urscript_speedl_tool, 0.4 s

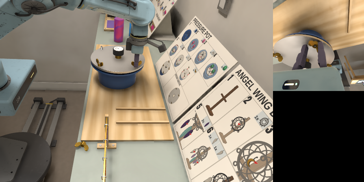R 34 411 717, 0 100 0, -7 0 -100, 30. Base. Camera 549, 5 60 79, 100 -8 0

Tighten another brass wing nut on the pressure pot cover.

speedl(in_tool([0.000, -0.003, 0.005, 0.00, 0.00, 0.00]), a=5)
rq_move(150)
set_base([0.000, 0.000, 0.000])
